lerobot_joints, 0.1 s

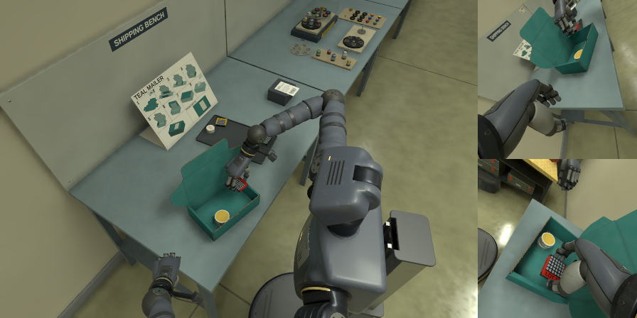R joints 37 93 -48 130 99 -45 -24, 378 -290 119, 0 0 -100, 57 82 0, 46, tips 16 16 124, 24 77 125, 6 77 125, -10 43 56, -22 42 51. L joints 123 40 -144 109 -13 18 98, 501 111 133, 14 -14 -98, -18 97 -16, 40, tips 14 -19 124, 21 -74 126, 4 -74 125, -13 -75 121, -27 -77 109. Torso joints 710. Base. Camera 214 411 1152, 14 -62 -77, -98 -22 -1
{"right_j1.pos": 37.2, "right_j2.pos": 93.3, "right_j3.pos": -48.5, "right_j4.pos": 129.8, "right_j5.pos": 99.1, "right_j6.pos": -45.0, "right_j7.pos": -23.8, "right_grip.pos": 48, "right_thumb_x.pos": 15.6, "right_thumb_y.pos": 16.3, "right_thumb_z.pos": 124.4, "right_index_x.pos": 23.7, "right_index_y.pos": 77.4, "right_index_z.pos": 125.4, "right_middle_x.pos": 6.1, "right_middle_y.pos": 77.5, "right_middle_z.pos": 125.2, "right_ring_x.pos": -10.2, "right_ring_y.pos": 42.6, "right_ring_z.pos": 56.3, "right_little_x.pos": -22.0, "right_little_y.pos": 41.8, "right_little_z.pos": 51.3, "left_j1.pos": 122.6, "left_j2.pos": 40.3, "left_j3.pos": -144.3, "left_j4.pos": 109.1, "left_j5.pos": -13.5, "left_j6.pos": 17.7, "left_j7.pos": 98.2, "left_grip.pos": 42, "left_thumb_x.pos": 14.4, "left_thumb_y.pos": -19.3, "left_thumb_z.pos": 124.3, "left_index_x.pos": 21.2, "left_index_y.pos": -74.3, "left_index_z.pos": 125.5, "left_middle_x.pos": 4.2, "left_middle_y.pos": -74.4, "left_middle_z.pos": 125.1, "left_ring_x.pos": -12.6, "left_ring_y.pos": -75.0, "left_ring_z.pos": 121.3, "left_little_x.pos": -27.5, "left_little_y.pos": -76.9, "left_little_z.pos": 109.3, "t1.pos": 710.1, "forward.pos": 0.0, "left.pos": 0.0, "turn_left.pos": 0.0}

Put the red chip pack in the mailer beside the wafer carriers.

{"right_j1.pos": 36.1, "right_j2.pos": 83.0, "right_j3.pos": -48.2, "right_j4.pos": 125.3, "right_j5.pos": 90.1, "right_j6.pos": -48.4, "right_j7.pos": -19.4, "right_grip.pos": 33, "right_thumb_x.pos": 15.8, "right_thumb_y.pos": 30.8, "right_thumb_z.pos": 122.0, "right_index_x.pos": 22.9, "right_index_y.pos": 70.3, "right_index_z.pos": 124.4, "right_middle_x.pos": 6.0, "right_middle_y.pos": 70.9, "right_middle_z.pos": 123.8, "right_ring_x.pos": -10.2, "right_ring_y.pos": 42.7, "right_ring_z.pos": 56.2, "right_little_x.pos": -21.6, "right_little_y.pos": 41.9, "right_little_z.pos": 51.3, "left_j1.pos": 122.6, "left_j2.pos": 40.4, "left_j3.pos": -144.3, "left_j4.pos": 109.2, "left_j5.pos": -13.5, "left_j6.pos": 17.7, "left_j7.pos": 98.2, "left_grip.pos": 41, "left_thumb_x.pos": 14.5, "left_thumb_y.pos": -19.1, "left_thumb_z.pos": 124.3, "left_index_x.pos": 21.1, "left_index_y.pos": -73.7, "left_index_z.pos": 125.5, "left_middle_x.pos": 4.2, "left_middle_y.pos": -73.8, "left_middle_z.pos": 125.0, "left_ring_x.pos": -12.6, "left_ring_y.pos": -75.1, "left_ring_z.pos": 121.3, "left_little_x.pos": -27.5, "left_little_y.pos": -77.1, "left_little_z.pos": 109.3, "t1.pos": 710.2, "forward.pos": 0.0, "left.pos": 0.0, "turn_left.pos": 0.0}
